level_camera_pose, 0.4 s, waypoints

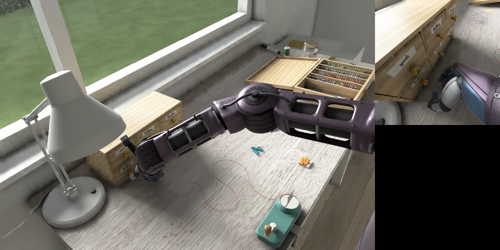R -191 607 592, -66 75 6, 49 38 79, 15, tips 14 20 90, 14 59 91, 5 37 62, -8 34 55, -18 33 50. Camera 641, -4 59 81, 100 8 0
R452652398434575506549538579015t500500500i500500500m500500500r500500500l500500500

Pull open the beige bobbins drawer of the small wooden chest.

R446655402429570511549538579011t501505500i501495500
